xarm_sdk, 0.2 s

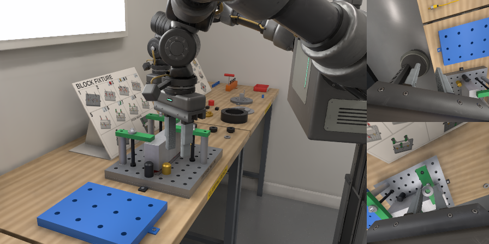R 561 -242 184, 0 -1 -100, -42 -91 1, 27. L 410 261 241, 0 0 -100, 76 -65 0, 39. Base. Camera 303 903 514, 14 -94 -32, -99 -16 3
right.set_servo_cartesian([560.8, -241.6, 184.3, 179.7, -0.3, -24.8])
right.set_gripper_position(206)
left.set_servo_cartesian([410.4, 260.7, 241.3, -180.0, -0.2, 49.2])
left.set_gripper_position(300)
base.move(0.0, 0.0, 0.0)

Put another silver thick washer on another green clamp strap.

right.set_servo_cartesian([561.4, -242.7, 178.1, 179.7, -0.2, -24.8])
right.set_gripper_position(113)
left.set_servo_cartesian([410.1, 259.7, 241.6, -179.9, -0.3, 49.2])
